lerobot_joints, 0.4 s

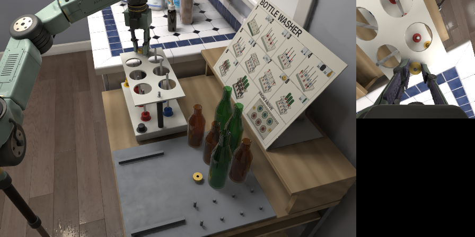R joints -79 106 79 69 -101 -106 128, 661 409 996, 0 0 -100, -86 51 0, 27. Torso joints 615. Base. Camera 526 -566 1582, 20 68 -70, 96 -27 1
{"j1.pos": -79.3, "j2.pos": 105.5, "j3.pos": 78.7, "j4.pos": 69.2, "j5.pos": -100.9, "j6.pos": -106.0, "j7.pos": 127.7, "grip.pos": 23, "t1.pos": 615.5, "forward.pos": 0.0, "left.pos": 0.0, "turn_left.pos": 0.0}

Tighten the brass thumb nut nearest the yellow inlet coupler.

{"j1.pos": -79.1, "j2.pos": 105.3, "j3.pos": 78.4, "j4.pos": 69.0, "j5.pos": -100.5, "j6.pos": -106.2, "j7.pos": 160.8, "grip.pos": 18, "t1.pos": 615.6, "forward.pos": 0.1, "left.pos": -0.1, "turn_left.pos": 0.0}
